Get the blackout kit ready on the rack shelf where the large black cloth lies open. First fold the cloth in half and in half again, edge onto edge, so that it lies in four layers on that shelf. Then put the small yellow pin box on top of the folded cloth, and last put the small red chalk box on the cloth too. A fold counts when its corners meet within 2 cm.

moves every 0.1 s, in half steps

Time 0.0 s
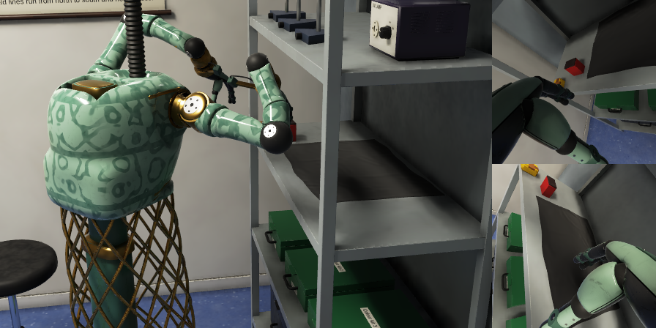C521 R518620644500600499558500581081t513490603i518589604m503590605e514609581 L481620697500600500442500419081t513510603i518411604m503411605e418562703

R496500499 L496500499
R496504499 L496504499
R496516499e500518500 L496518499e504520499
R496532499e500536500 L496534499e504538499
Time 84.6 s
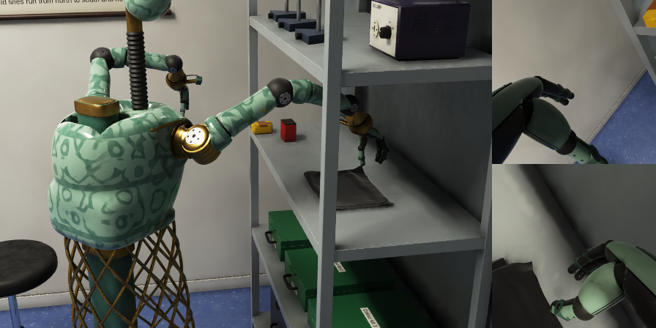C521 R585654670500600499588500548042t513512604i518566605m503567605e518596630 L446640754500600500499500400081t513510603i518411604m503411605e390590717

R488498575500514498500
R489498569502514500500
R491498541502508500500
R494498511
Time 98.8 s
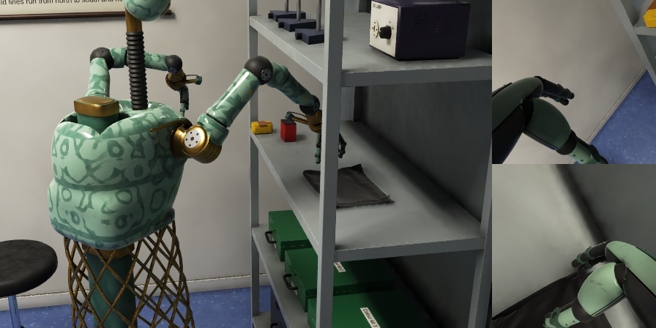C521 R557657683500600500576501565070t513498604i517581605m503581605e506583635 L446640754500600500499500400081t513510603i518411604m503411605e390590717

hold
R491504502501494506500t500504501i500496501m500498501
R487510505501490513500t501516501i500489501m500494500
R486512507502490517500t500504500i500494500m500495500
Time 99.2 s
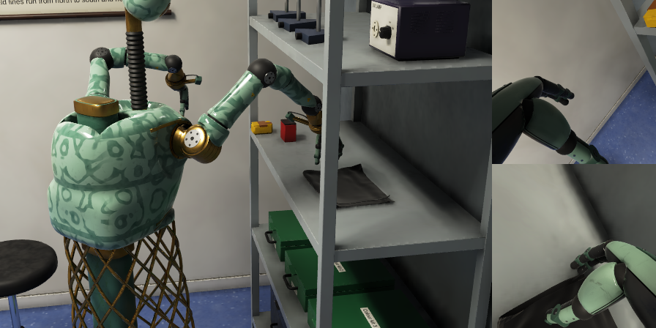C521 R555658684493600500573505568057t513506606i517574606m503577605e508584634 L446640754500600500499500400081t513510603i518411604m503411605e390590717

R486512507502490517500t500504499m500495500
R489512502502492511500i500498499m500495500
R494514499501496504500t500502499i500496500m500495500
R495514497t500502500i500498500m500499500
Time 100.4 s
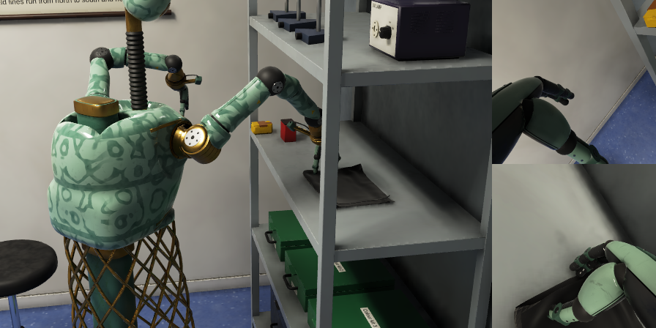C521 R554666683487599502572508569054t513506605i517573605m503573605e513589632 L446640754500600500499500400081t513510603i518411604m503411605e390590717

R493502496500506498500t500496500i500503500m500505500
R495502497500506498500i500502500m500505500
R494502499502506498500t500496500i500503500m500506500
R492502498502506498500i500503500m500506501
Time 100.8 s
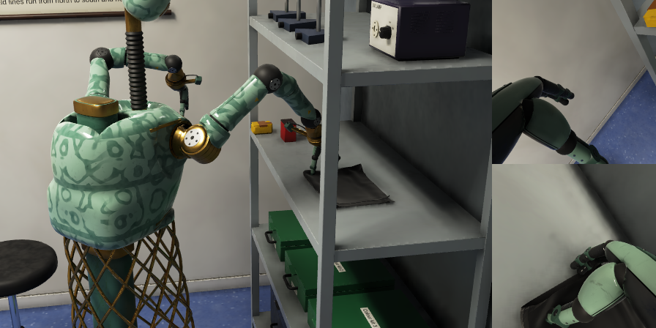C521 R553666683489599504575506566062t513503605i518576605m503577605e511588633 L446640754500600500499500400081t513510603i518411604m503411605e390590717

R493502496500506498500t500496500i500504500m500507501
R495502497500506498500
R495502497500506500500t500496500i500504500m500507500
R495502497500506500500
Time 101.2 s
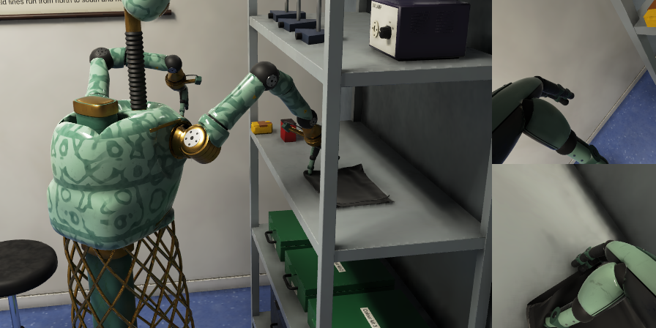C521 R552666682490599505578504562071t513498605i518581605m504583605e510586634 L446640754500600500499500400081t513510603i518411604m503411605e390590717

R495502497502504498500t500496500i500504500m500506500
R493502496502504498500i500502500m500504500
R495502497500504500500t500497500i500502500m500504500
R497500497
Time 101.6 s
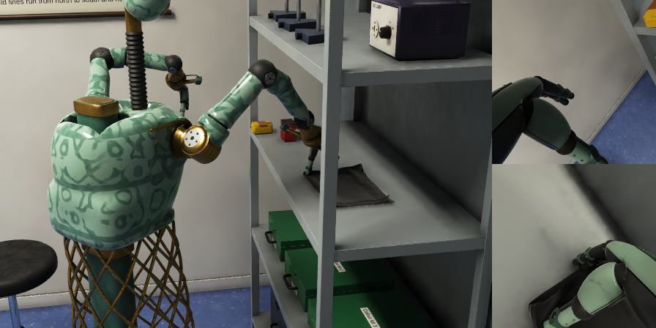C521 R551666682491599507580503560079t512494605i518584605m504588605e508585635 L446640754500600500499500400081t513510603i518411604m503411605e390590717

R497496497i500501500
R498488500i500501500
R498480500m500498500
R497470497m500497500
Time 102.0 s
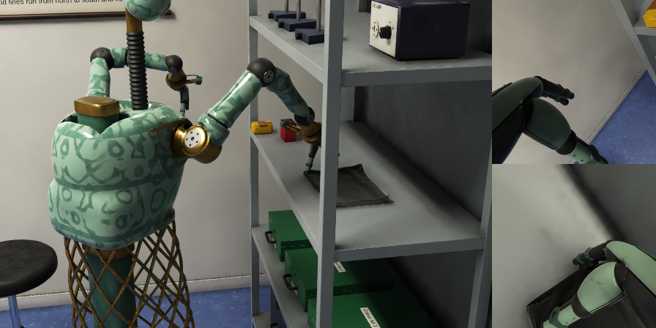C521 R551663682491599506580503560080t512494605i518585605m504588605e507584635 L446641754500600500499500400081t513510603i518411604m503411605e390590717

R497464497500500498500m500497500
R504464501494496489500m500498500
R509470504488494481500
R505482503491496486500
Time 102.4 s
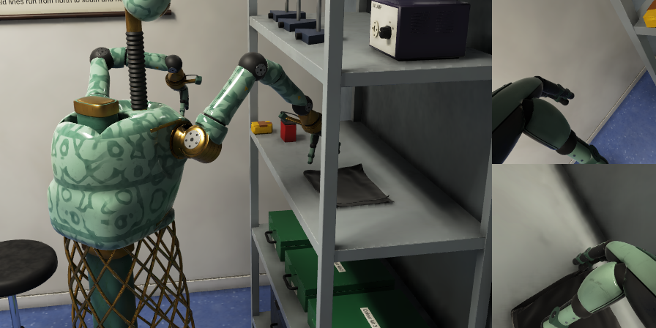C521 R553656682500600501578500562079t512494605i518585605m504586605e502581636 L446640754500600500499500400081t513510603i518411604m503411605e390590717

hold
hold
hold
hold
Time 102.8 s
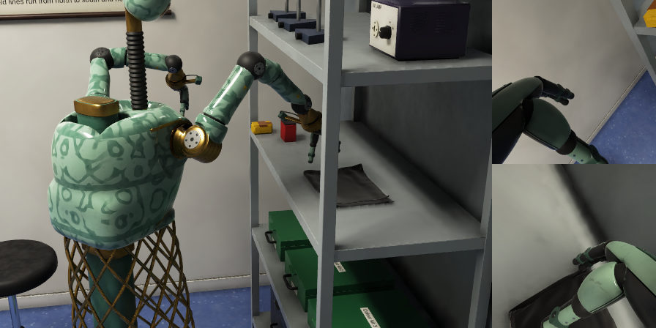C521 R553656683501600500578499562079t512494605i518585605m504585605e501580637 L446640754500600500499500400081t513510603i518411604m503411605e390590717

hold
R517500498500512502500t500503501i500497501m500499500
R537502498500524502500t500515502i500490502m500495500
R545504500500530502500t500504500i500495500
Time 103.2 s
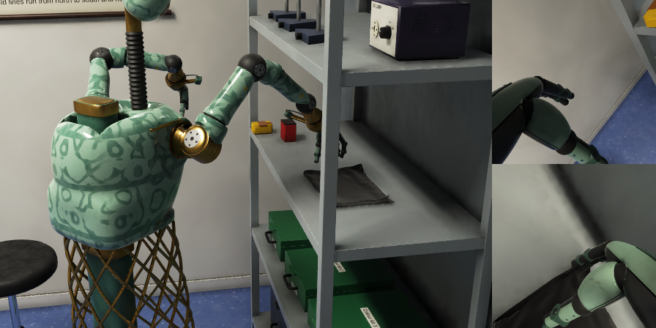C521 R558656682499600500585501553067t513501606i518579607m504583605e502582640 L446640754500600500499500400081t513510603i518411604m503411605e390590717

R545504500502530502500t500505499i500494499m500495500
R543502499502530502500t500497498i500501498m500495500
R542502497502530500500t500503499i500498499m500495500
R542502497502530500500i500495500m500495500
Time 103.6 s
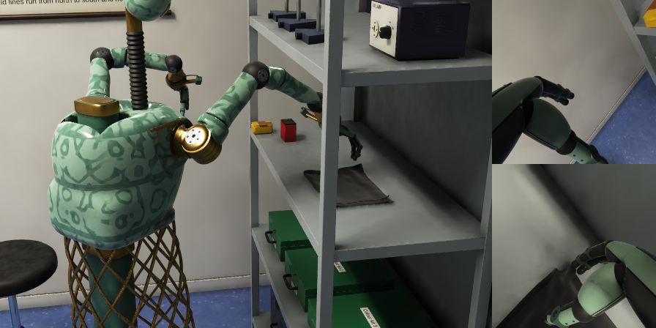C521 R568657683497600501595502532061t513503604i518577605m504577605e504588647 L446640754500600500499500400081t513510603i518411604m503411605e390590717

R537504498500526500500t500505500i500494500m500495500
R523514499500516500500t500504500m500495500
R506522499t501512500i500493500
R500524498500502498500t500502500i500499500
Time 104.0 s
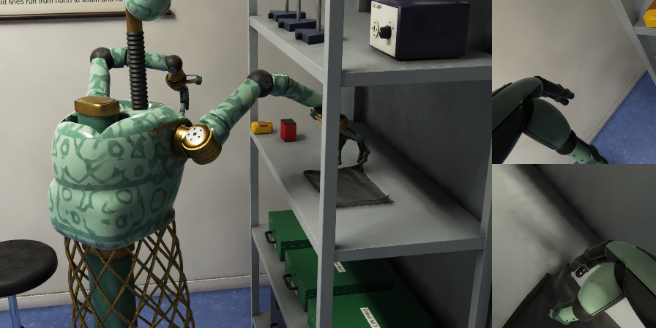C521 R573661683497600502597503522047t513511605i518569605m504572605e506595650 L446640754500600500499500400081t513510603i518411604m503411605e390590717

R497524497
R496520499
R496516499
R496514499
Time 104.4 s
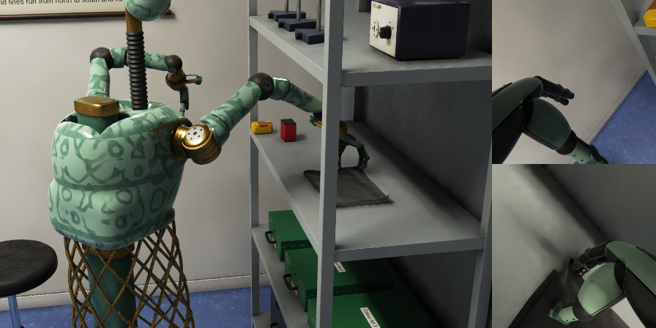C521 R573665683497600502598502522050t513508604i518571605m504571605e507597652 L446640754500600500499500400081t513510603i518411604m503411605e390590717

R496512499
R496508499
Rt500502500i500498500m500497500
R495500497500496500500t500509500i500494500
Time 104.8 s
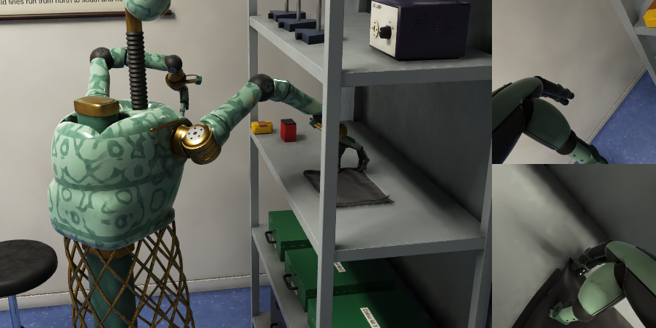C521 R573666684497600502597502522048t513509604i518570605m504570605e507598652 L446640754500600500499500400081t513510603i518411604m503411605e390590717

R492500498500492502500t501520497i500487499m500493499
R492500500500490502500t503533491i499478496m500488498
R492500500502490500500t503534488i499476494m500485497
R492498498503490495500t502519493i500485496
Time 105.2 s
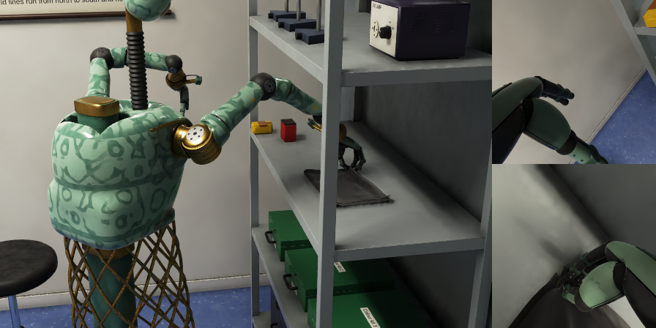C521 R572666684497600502596502529003t514538598i517550603m504556603e508597650 L446640754500600500499500400081t513510603i518411604m503411605e390590717

R490496498502488490500t500505498i500494498m500494499
R486496497503486486500t500498502i500497500m500500501
R488494497505486485500t499487504i500505501m500505502
R492488498t498480505i501510502m500508502
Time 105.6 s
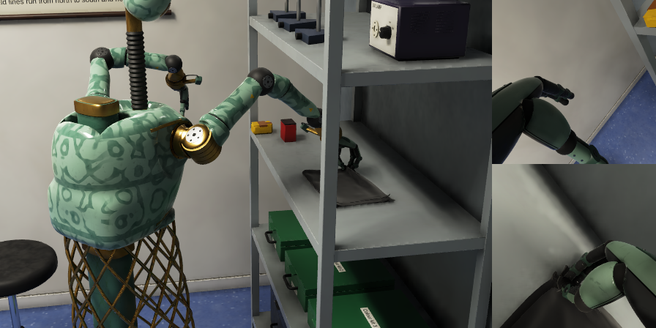C521 R570665684506600505592492538010t514532601i517552604m504556604e507593648 L446640754500600500499500400081t513510603i518411604m503411605e390590717

R497480497t498483504i501509502m500505502
R498470498t499486502i500509501m500506501
R501462496t500494501i500504501m500502501
R519458488t500493500i500507500m500506500
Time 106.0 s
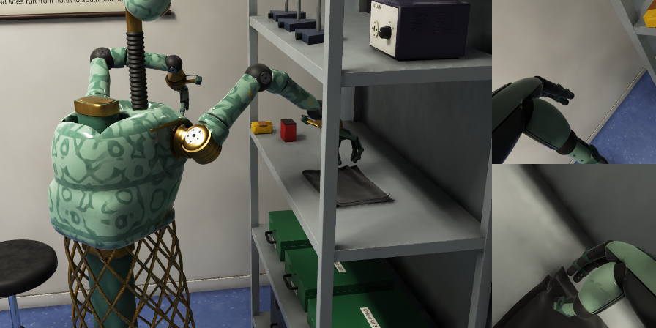C521 R571658684506600505592492539034t512516604i518563605m504562605e506590646 L446640754500600500499500400081t513510603i518411604m503411605e390590717

R533460479
R524476483t500496500
R508492492
hold
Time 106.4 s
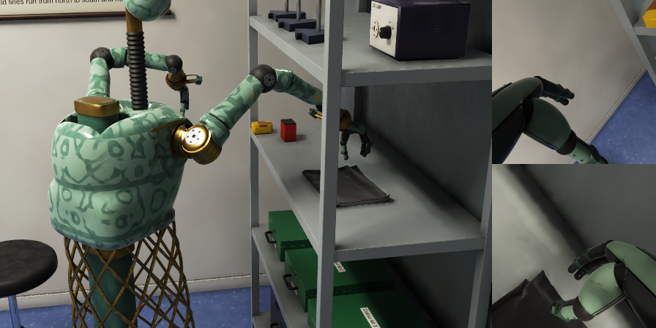C521 R576654681506600505592492538042t512512604i518567605m504567605e508590643 L446640754500600500499500400081t513510603i518411604m503411605e390590717

hold
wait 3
R496498499
hold
hold
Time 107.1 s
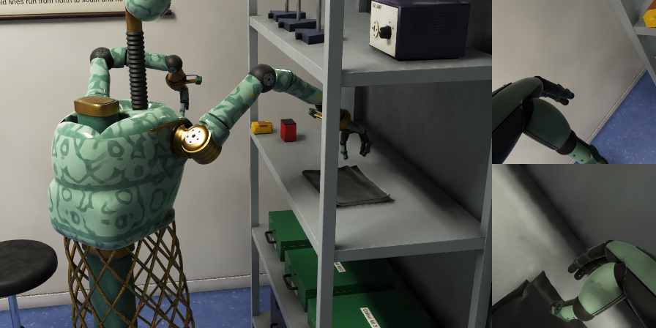C521 R576654681506600505592492538043t512512604i518567605m504567605e508589643 L446640754500600500499500400081t513510603i518411604m503411605e390590717

hold
R509500457i500499500
R522502417t500501500m500499500
R528502402
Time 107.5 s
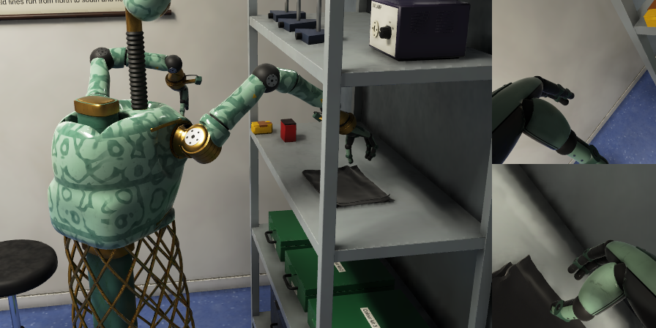C521 R579654670506600505592492538042t512512604i518566605m504566605e510588636 L446641754500600500499500400081t513510603i518411604m503411605e390590717

R530502400m499500500
R530502402500498500500i500499500m500499500
R527502406t500501500m500500501
R523502413498496502500m500499500
